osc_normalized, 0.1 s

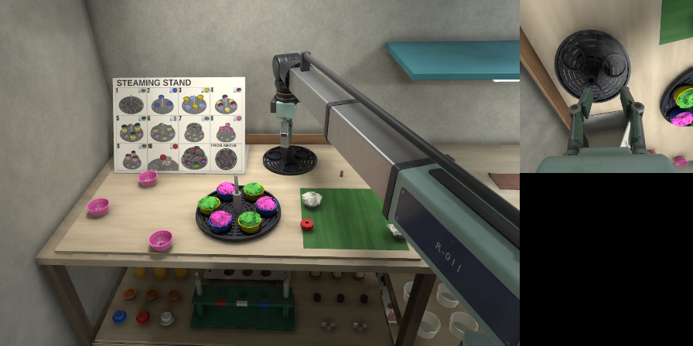R 624 -703 907, 0 0 -100, -17 98 1, 46. Base. Camera 272 268 1456, 35 -76 -55, -91 -40 -3

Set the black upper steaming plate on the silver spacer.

[0.001, -0.035, -0.038, 0.000, 0.000, 0.000, 0.05, 0.000, 0.000, 0.000]
